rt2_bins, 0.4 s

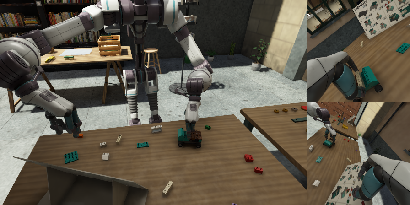R 766 -428 317, 0 0 -100, 52 86 0, 26, tips 22 26 153, 22 90 155, 9 54 92. L 624 120 76, 0 0 -100, -93 38 0, 36, tips 22 -20 153, 21 -98 155, 9 -56 79. Base. Camera 1313 -267 723, -83 23 -52, 27 96 -1

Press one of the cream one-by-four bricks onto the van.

0 128 128 128 128 128 128 200 128 128 128 128 128 128 128 128 128 127 128 129 128 128 128 210 128 128 128 128 128 128 128 128 128 128 128 128
